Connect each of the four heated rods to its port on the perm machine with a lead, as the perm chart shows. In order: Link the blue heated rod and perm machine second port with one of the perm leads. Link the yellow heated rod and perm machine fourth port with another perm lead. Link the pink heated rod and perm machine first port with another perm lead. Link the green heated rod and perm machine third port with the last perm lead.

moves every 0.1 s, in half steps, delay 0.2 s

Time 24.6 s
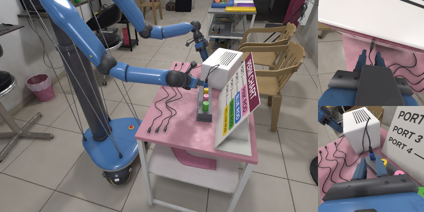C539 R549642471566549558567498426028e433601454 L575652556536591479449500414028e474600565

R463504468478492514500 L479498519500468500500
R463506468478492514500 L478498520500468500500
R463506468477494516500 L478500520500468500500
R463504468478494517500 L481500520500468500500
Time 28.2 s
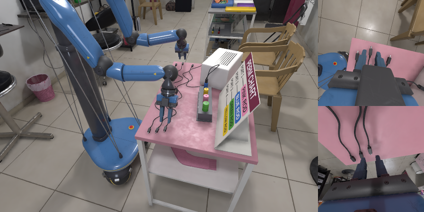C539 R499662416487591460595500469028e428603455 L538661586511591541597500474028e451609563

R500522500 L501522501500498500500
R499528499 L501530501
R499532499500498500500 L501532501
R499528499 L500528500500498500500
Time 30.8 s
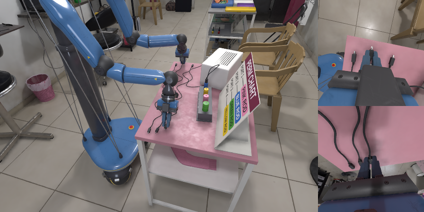C539 R500668417489592462595499469011e429603455 L539669585513591540595500470011e452609563

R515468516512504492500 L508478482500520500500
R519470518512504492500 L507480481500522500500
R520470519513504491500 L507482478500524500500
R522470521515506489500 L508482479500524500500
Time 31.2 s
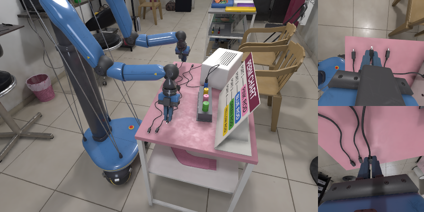C539 R503661420493595470594497467011e429603454 L541663581518591538590500457011e450609562

R523472522518506490500 L508482479500524500500
R523472522519506488500 L510484478500526500500
R523472525521506487500 L508486476499528499500
R524476527521506487500 L507486478499528499500
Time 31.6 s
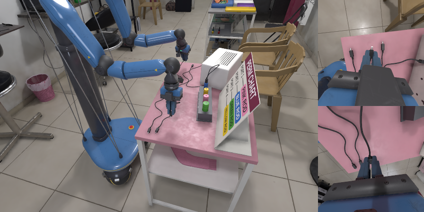C539 R508654425499598481592494462011e431602454 L542659576525591534581500441011e448610562

R527476527521506487500 L506488476500528500500
R525476528522508486500 L508490476500528500500
R527478527522508486500 L508492476500528500500
R528480528523508484500 L507490475500530500500
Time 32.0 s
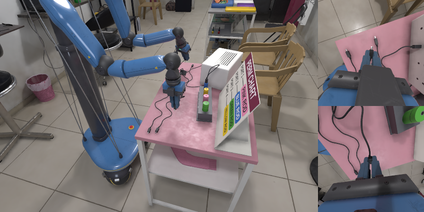C539 R513649431508600497590491457011e432601452 L544656571532591528566500425011e446610562

R530480530523508484500 L508492474500532500500
R530482530523508484500 L508494474500530500500
R530484527523508484500 L507494472500530500500
R528486528523508484500 L507496472500532500500
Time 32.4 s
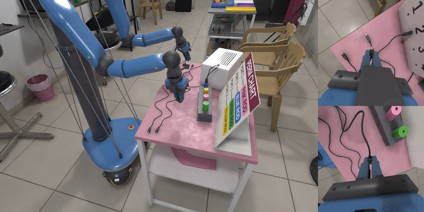C539 R520644437520597513586489449011e432601451 L546654565538591520547500412011e445611562

R528488528523506484500 L507498472500532500500
R530492527523508484500 L507500472499530499500
R531492526522508483500 L507500469499530499500
R533494527522508483500 L506504468500532500500
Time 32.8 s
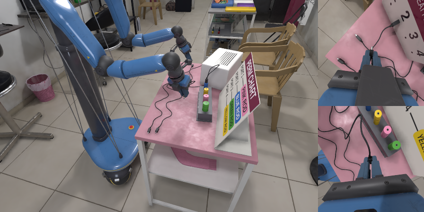C539 R526641444532590529581489443011e432601450 L548654559541591510524500403011e445611562

R533496527523508484500 L506506468500532500500
R534496529522506486500 L503506468500530500500
R535494527522506486500 L503506468500528500500
R537494529522508486500 L505508466500528500500
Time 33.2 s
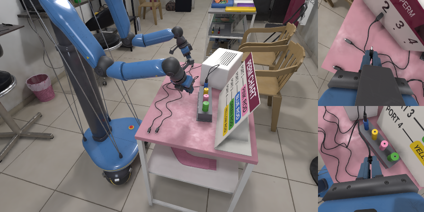C539 R534640450545579542576491436011e432601450 L549655552543590500500500400011e445610562

R537496529519508485500 L507508466500528500500
R537496526518506487500 L506510468500528500500
R536494525518506487500 L505510466499528501500
R534494523516506488500 L507510466499526501500
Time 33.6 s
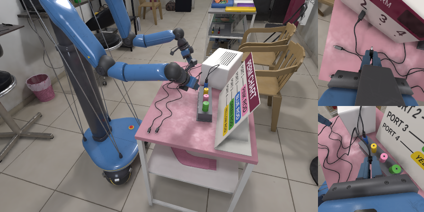C539 R542639456555566551572494431011e433600450 L551656545542590491478500402011e447610561

R531494523515506489500 L510508469500524500500
R529496520515504489500 L510510469500522500500
R526498517513504491500 L514508471500520500500
R523504514512504492500 L515508475500518500500
